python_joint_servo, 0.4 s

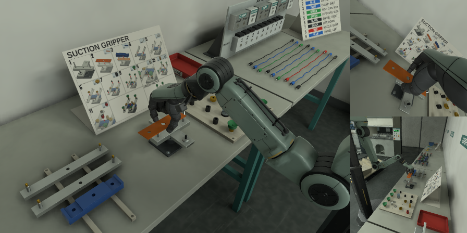R joints 58 9 112 -3 -80 5, 381 -463 126, 4 -6 -100, 44 -89 7, 23, tips 19 27 148, 20 85 150, 8 54 76, -14 51 67. Torso joints 749. Base. Camera 611 142 669, -32 -71 -62, -93 36 6
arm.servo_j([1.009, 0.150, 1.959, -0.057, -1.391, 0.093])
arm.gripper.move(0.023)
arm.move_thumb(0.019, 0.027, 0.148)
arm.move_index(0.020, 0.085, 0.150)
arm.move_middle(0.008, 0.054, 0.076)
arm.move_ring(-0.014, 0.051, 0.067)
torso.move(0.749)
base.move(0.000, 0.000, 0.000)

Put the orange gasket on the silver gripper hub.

arm.servo_j([1.137, 0.177, 1.895, 0.005, -1.350, -0.004])
arm.gripper.move(0.008)
arm.move_thumb(0.020, 0.039, 0.146)
arm.move_index(0.022, 0.072, 0.148)
base.move(0.000, 0.000, -0.001)
